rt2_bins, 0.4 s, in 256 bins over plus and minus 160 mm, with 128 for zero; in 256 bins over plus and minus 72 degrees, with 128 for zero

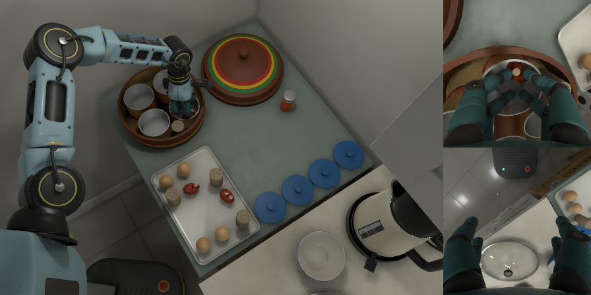R 348 17 1098, 0 0 -100, 0 100 0, 112, tips 19 -66 131, 19 66 131, -19 66 131, -19 -66 131. L 229 610 909, 4 -21 -98, -5 -98 20, 13, tips 18 15 131, 19 -14 132, -19 -10 130, -19 10 130. Base. Camera 382 92 1898, -3 38 -93, 100 8 0

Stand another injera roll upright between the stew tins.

0 128 128 128 128 128 128 0 128 128 128 128 128 128 128 128 128 128 128 128 131 130 153 128 128 128 216 128 128 128 128 128 128 128 125 129 128 131 129 128 128 128
